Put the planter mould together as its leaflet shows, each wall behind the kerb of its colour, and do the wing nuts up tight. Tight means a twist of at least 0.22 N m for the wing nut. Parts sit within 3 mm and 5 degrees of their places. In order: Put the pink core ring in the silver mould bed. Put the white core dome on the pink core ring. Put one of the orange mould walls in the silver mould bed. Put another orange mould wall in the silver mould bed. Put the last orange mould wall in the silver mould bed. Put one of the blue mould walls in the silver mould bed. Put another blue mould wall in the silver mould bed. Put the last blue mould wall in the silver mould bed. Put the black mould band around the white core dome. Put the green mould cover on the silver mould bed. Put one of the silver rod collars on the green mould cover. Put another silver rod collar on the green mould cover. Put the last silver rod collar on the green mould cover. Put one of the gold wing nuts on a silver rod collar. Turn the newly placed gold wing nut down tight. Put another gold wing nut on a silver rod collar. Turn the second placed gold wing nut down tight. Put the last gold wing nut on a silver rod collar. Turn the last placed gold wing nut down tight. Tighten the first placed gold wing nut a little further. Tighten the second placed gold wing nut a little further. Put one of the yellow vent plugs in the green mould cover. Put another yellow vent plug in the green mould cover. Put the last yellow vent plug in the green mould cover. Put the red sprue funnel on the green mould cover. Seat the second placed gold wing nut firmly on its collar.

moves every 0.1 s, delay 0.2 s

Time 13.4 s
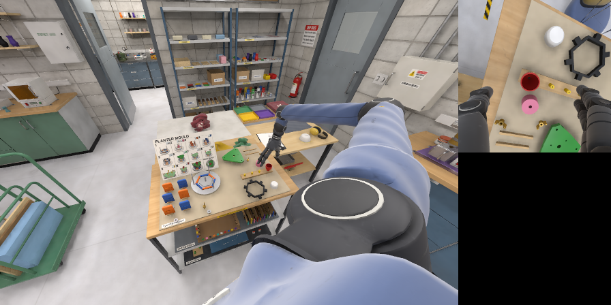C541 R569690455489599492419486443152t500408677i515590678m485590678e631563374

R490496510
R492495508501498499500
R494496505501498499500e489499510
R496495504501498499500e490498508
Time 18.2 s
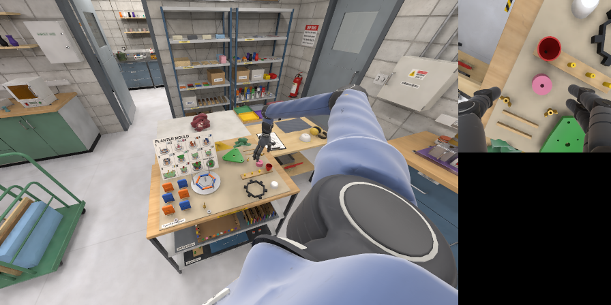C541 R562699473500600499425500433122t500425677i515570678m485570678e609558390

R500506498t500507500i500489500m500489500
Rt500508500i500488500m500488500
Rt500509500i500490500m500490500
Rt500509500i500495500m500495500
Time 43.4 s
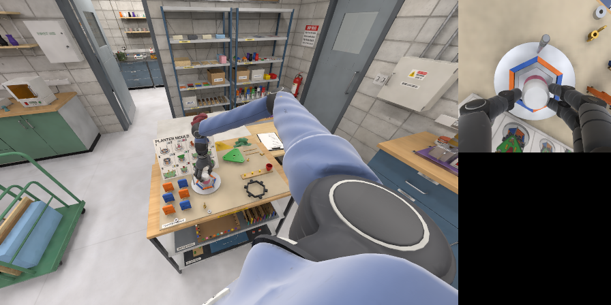C541 R457700423498600499435498424050t500463676i515537678m485534678e554565408

R500486499m500505500
R500489499
R500493499
hold
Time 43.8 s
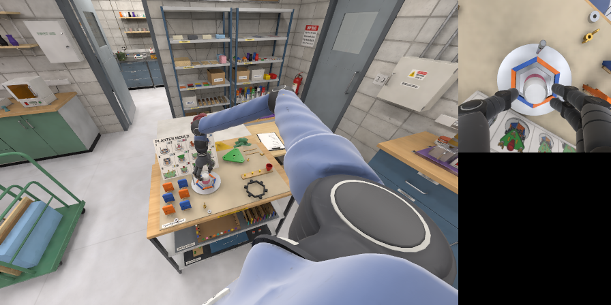C541 R457695423498600499435498424061t500458676i515541678m485541678e555563408

hold
R499486498t500504500i500496500m500496500
R499473497t500511500i500488500m500488500e503486500
R495465494500498500500t500512500i500488500m500488500
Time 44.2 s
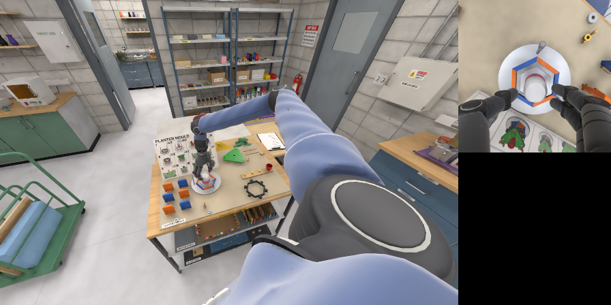C541 R457693423498600499435498424060t500458676i515541678m485541678e556562408

R490467489500494500500t500511500i500488500m500488500
R481476481500485499500t500502500i500498500m500498500
R473485473500475499500t500508498i500493498m500493498
R466492467501465499500t500501500i500499500m500499500e465492503
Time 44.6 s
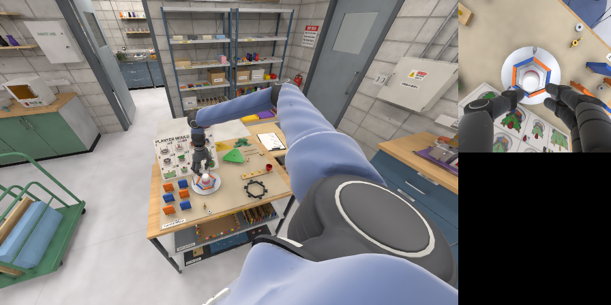C541 R452681419498600499444498417034t500471676i515528678m485527678e553556408

R462496463501459500500t500507498i500493498m500494498e461493502
R461498461501457500500t500500501i500499501m500499501e456494500
R464499462500460500500t500503500i500497500m500497500e458495499
R470506468500471500500t500498501i500502501m500501501
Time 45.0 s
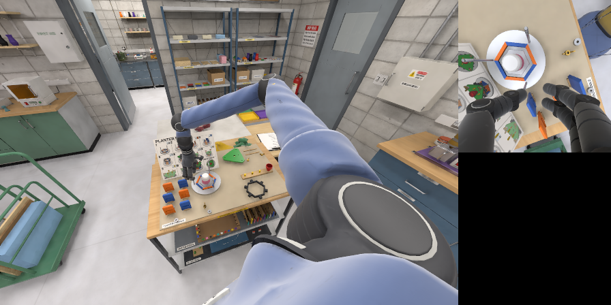C541 R435679402499600500507500400026t500475675i515523677m485524677e537551409

R478514476500482500500t500499501
R487521485500492500500
R494522492
R498518497
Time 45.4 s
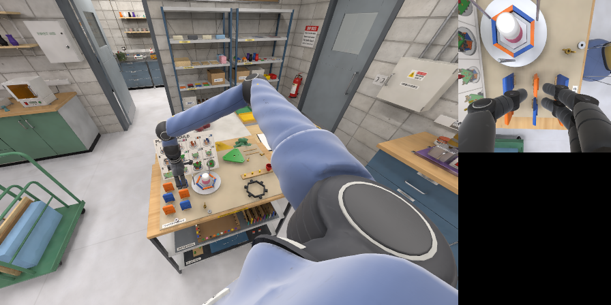C541 R427685394500600500530500405027t500474676i515524678m485524678e524554409

R499513498
hold
R500500498
hold
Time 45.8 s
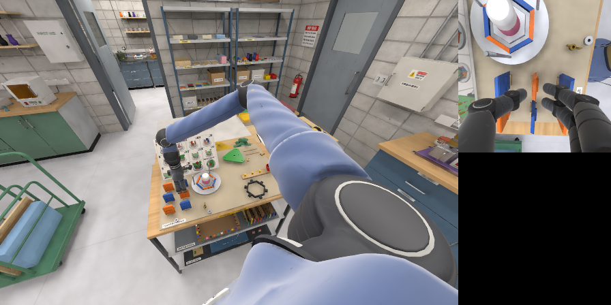C541 R426691393500600500530500404027t500474677i515525678m485524678e522558408

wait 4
R500499499
hold
hold
hold
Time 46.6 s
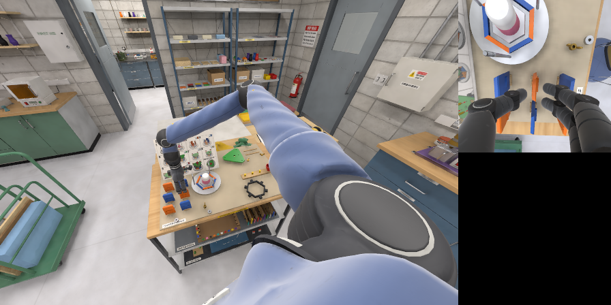C541 R427692393500600500529500404027t500474677i515525678m485524678e523558408

R500508498500499500500
R500517498500498500500e494509499
R500518498
R499513499
R500507499
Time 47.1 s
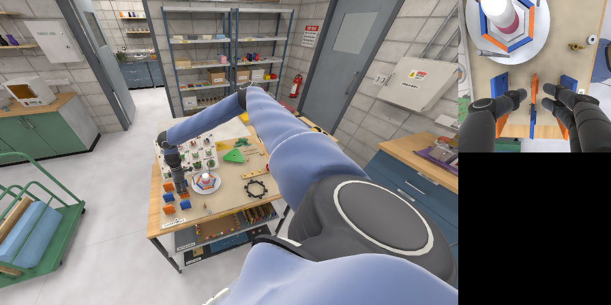C541 R426698393500600500531500405027t500474677i515525678m485524678e521561408

hold
hold
Rt500504500i500496500m500497500
Rt500505500m500496500
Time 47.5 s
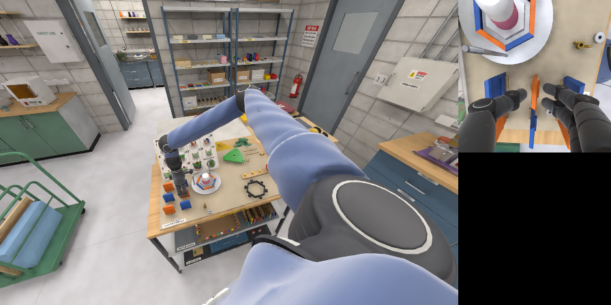C541 R426700393500600500531500405027t500474677i515525678m485524678e521562408

Rt500505500i500495500m500496500
Rt500505500i500495500m500496500
Rt500505500i500495500m500496500
Rt500505500i500495500m500496500
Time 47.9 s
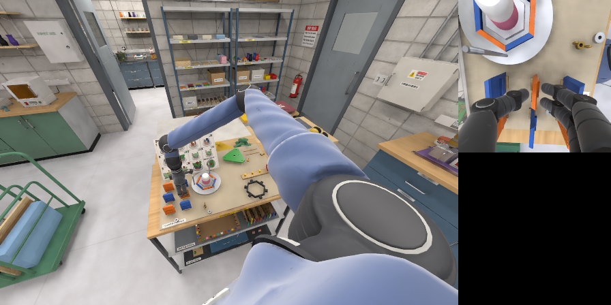C541 R426700393500600500531500405018t500479677i515520678m485520678e521562408

Rt500505500i500495500m500496500
Rt500505500i500495500m500496500
Rt500500499i500500499m500496500
Rt500502499i500499499m500499500
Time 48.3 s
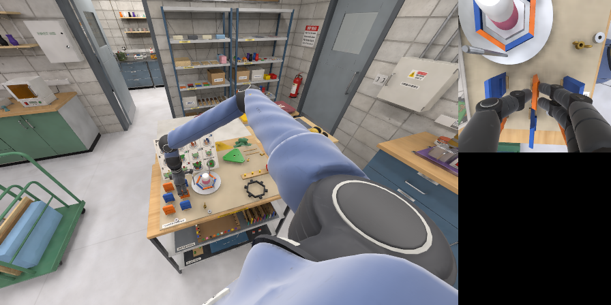C541 R426700393500600500531500405007t500485677i515515678m485516678e521562408

Rt500507497i500495498m500497498
Rt500512495i500491497m500494497
Rt500514494i500489496m500491496
R500497498m500490496
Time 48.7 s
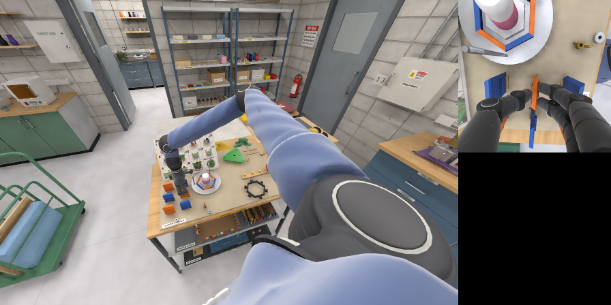C541 R426700393500600500531500405006t500486676i515515678m485515678e521562408

R500489498
R500481499
R500480499
R500485498
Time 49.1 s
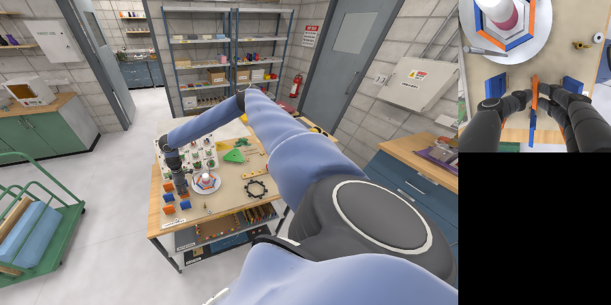C541 R427696393500600500531500405005t500487676i515514678m485515677e522560408

R499491498
hold
hold
hold
